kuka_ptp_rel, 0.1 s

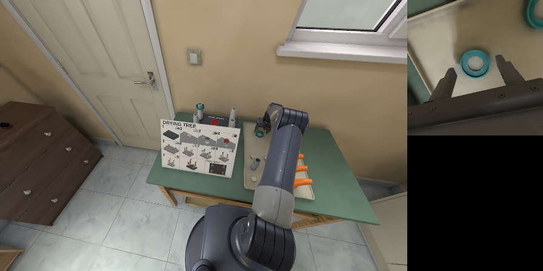R joints 12 74 40 2 58 -14, 714 -132 41, 14 0 -99, 1 -100 0, 72. Torso joints 508. Base. Head 10 51. Camera 18 166 769, 63 11 -77, 17 -99 0

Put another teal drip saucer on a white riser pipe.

PTP_REL {A1 0.01, A2 0.07, A3 -0.02, A4 0.00, A5 -0.05, A6 -0.01}
